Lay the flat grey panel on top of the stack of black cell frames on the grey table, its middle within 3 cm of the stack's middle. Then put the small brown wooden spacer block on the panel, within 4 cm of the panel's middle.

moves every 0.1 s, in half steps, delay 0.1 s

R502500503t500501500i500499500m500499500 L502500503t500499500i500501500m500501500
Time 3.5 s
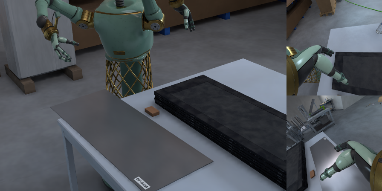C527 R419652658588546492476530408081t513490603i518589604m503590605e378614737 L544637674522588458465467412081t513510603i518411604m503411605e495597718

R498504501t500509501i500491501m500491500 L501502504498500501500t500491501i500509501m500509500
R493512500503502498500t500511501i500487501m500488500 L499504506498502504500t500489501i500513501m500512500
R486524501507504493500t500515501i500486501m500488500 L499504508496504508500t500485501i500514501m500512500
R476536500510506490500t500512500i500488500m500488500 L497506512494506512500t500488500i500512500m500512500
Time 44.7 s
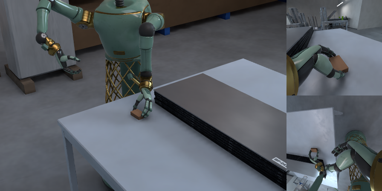C527 R419675673596512473490599508040t513513605i518565605m504566606e382615730 L485722645450573454440509580054t513491604i519427605m503422605e498640685

Lt502462489i498524496m501520497
Lt502469493i499520498m501515499
Lt501476496i499515499m501512499
Lt501483498i499510500m501509500
Lt500487499i499506500m501508500
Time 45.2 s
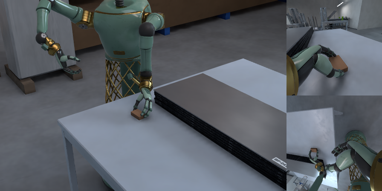C527 R419675673596512473490599508040t513513605i518565605m504566606e382615730 L485721645450573454440509580054t513491605i519427605m503422605e498640685

Lt500490499i499504500m501507500
Lt500492500i499502500m501506500
Lt500490499i498503500m501509499
Lt501483498i498508500m501511499
Lt502474495i498514499m500514498
Lt502468493i498518498m500516498
L502496503t502469493
L502488503t502471493i499517498m501515498
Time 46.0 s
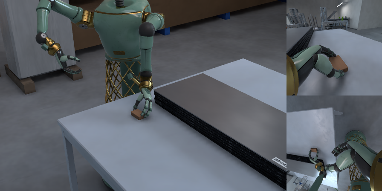C527 R419675673596512473490599508040t513513605i518565605m504566606e382615730 L485721646450573454440509580053t513491605i518427606m503423605e498640685

L504470502t502474495i499515499m501514498
L505448504t501478496i499512499m502510499
L506432505t500483498i499509500m501509500
L506422505t500487499i499506500m501508500
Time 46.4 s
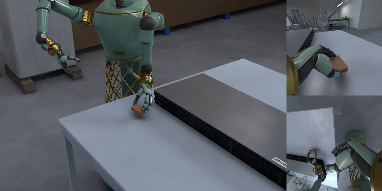C527 R419675673596512474490599508040t513513605i518565605m504566606e382615730 L486711646450574454440509580054t513491605i518427606m503422605e499630687

L514424502500498500500t500490499i499504500m501507499
L528436497500494500500
L549454489500490500500t500486499i500506500m501510499
L569474483500486500500t501479497i500511500m501513499
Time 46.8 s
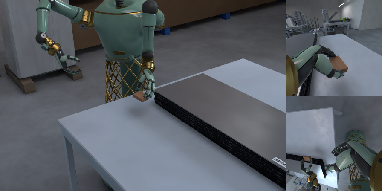C527 R419675673596512474490599508040t513513605i518565605m504566606e382615730 L492697645452574453437508577054t512491604i517427606m503422605e504616693

L584488479498482501500t501474495i500514499m501514499
L590496477498480501500t501472494i499515498m501515498
L592500478500478500500t501471494i499515498
L594500477499478498500t501472494
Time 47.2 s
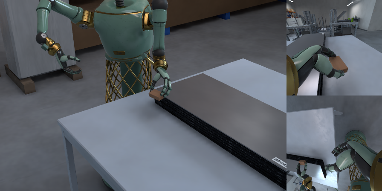C527 R419675673596512474490599508040t513513605i518565605m504566606e382615730 L511696639459573446426508567053t512491605i518428606m503423605e515615694

L594500477499478498500t501475495i499513499m501511499
L592500478499478498500t501480496i499510499m501510499
L591498476499478498500t501484498i499508500m501509499
L591498476500478500500t500487499i499506500m501508500
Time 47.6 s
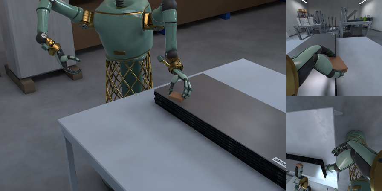C527 R419675673596512473490599508040t513513605i518565605m504566606e382615730 L529696634467573441418508556054t512491604i518428605m503422605e522617694

L591498476500478500500t500489499i500504500m501507500
L591498476499478498500t500490500i500503500
L591498476499478498500t500488499i500504500m501509499
L591500476499478498500t501482498i499508500m500512499
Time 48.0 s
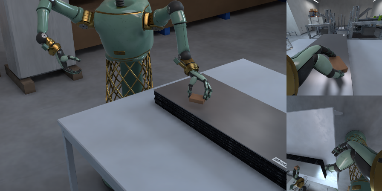C527 R419675673596512473490599508040t513513605i518565605m504566606e382615730 L553696627478574436409508541054t512492605i518428606m504422605e531622694

L591498476499478498500t502474495i499513499m500514498
L590498477499478498500t502470493i499516498m500515498
L587498477499478498500m501515498
L584498477499478498500t502473494i499515498
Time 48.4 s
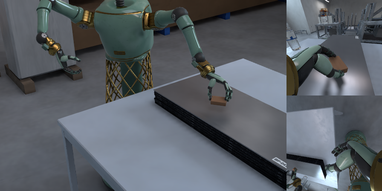C527 R419675673596512473490599508040t513513605i518565605m504566606e382615730 L571696622487574434404508527053t512491604i518428606m503422605e534627693

L572502480499482498500t501476496i499513499m501511499
L554510486497486500500t501481497i499510499m501510499
L533516491497492500500t501485499i500507500m501508500
L513522498500496500500t500489499i500504500m501507500
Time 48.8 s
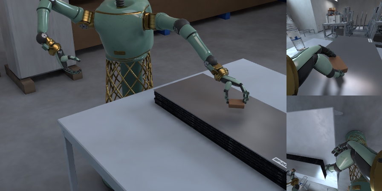C527 R419675673596512473490599508040t513513605i518565605m504566606e382615730 L586698618495574433402508516054t512491604i517428605m503422605e536640690

L502524503t500492500i500502500m501506500
L498522504m500507499
L496518505t500487499i499505500m500510499
L496512505t501478497i499510500m500513499
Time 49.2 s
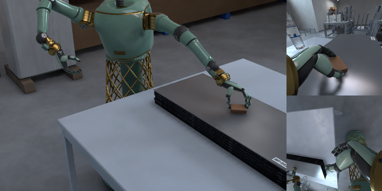C527 R419675673596512473490599508040t513513605i518565605m504566606e382615730 L587703617496574433401508515055t512492605i518428605m504422605e536648690

L497506507t502468492i499517498m501516498
Li499518498
L498502504500500500500t502469493
Lt502473494i499516498m501515498
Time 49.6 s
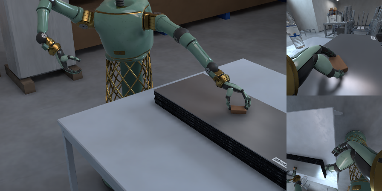C527 R419675673596512473490599508040t513513605i518565605m504566606e382615730 L587704617497573432401509514053t512491605i518427606m504422605e536650690

Lt501477496i499513499m500511499
L498498504500500500500t501479496i499511499m500510499
hold
hold
Lt501479497
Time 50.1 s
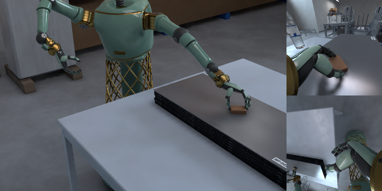C527 R419675673596512473490599508040t513513605i518565605m504566606e382615730 L587704617497573432401509514054t512491604i518427605m503422605e536650690

hold
L499500506t501485499i499508500m501508500
Lt500496500i500502500m500502500
Lt500501500i500499500m500499500
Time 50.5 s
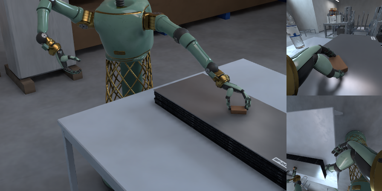C527 R419675673596512473490599508040t513513605i518565605m504566606e382615730 L587704617497573432401509514054t512491605i518427605m503422605e536650690

Lt500502500i500497500m500498500
Lt500503500i500496500m500497500
Lt500505500i500494500m500496500
Lt500514499i499488500m500491500
Lt500512500i499489500
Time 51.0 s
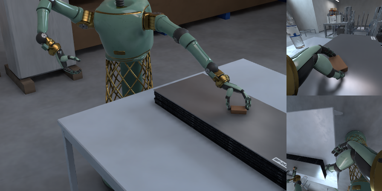C527 R419675673596512473490599508040t513513605i518565605m504566606e382615730 L587704617497573432401509514061t512495605i518424605m503418605e536650690

Li499491499m500496500
L497496507i500500499m500502500
Li500502500m500504500
Lt501499500
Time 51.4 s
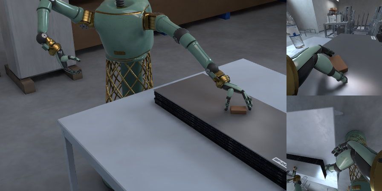C527 R419675673596512474490599508040t513513605i518565605m504566606e382615730 L587704617497573432401509514081t512507604i518414605m503413606e536650690

hold
hold
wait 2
L497496507
L497490507
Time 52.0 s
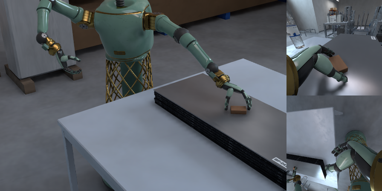C527 R419675673596512474490599508040t513513605i518565605m504566606e382615730 L587704617497573432401509514078t513506604i518415605m503415606e536650690

L497482510
L496468515
L494454519
L488444528
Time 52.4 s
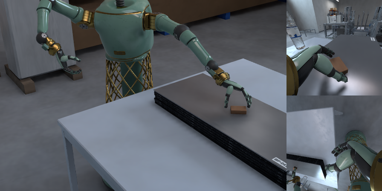C527 R419675673596512474490599508040t513513605i518565605m504566606e382615730 L587701618497573432401509514078t513506604i518415605m503415606e536645690

L480438537
L469436547
L466438552
L466444549
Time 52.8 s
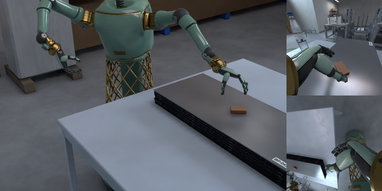C527 R419675673596512474490599508040t513513605i518565605m504566606e382615730 L583688625497573432401509514078t513506604i518415605m503415606e535626694

L472454543
L479468530
L488480518
L494490509
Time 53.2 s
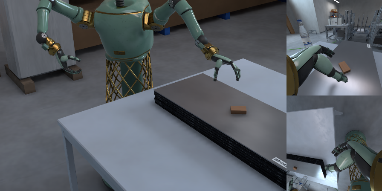C527 R419675673596512474490599508040t513513605i518565605m504566606e382615730 L577678634497573432401509514078t513506604i518415605m503415606e532613700

hold
hold
L500498503
hold
hold
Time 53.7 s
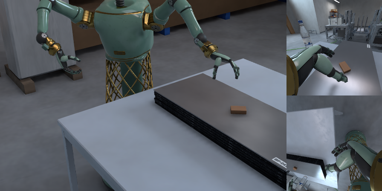C527 R419675673596512474490599508040t513513605i518565605m504566606e382615730 L577677634497573432401509514078t513506604i518415605m503415606e531612701

L495498504
hold
hold
L498498504
hold
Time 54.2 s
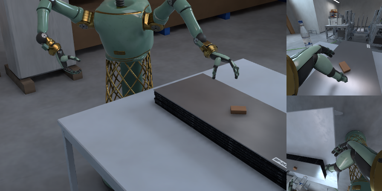C527 R419675673596512473490599508040t513513605i518565605m504566606e382615730 L576677634497573432401509514078t513506604i518415605m503415606e531611701

hold
hold
hold
hold
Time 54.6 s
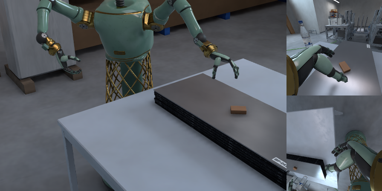C527 R419675673596512474490599508040t513513605i518565605m504566606e382615730 L576677635497573432401509514078t513506604i518415605m503415606e531611701

hold
hold
hold
hold
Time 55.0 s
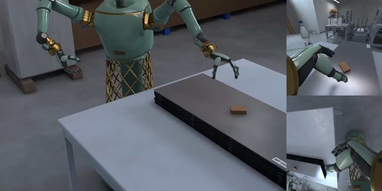C527 R419675673596512473490599508040t513513605i518565605m504566606e382615730 L576677635497573432401509514078t513506604i518415605m503415606e531611701

done
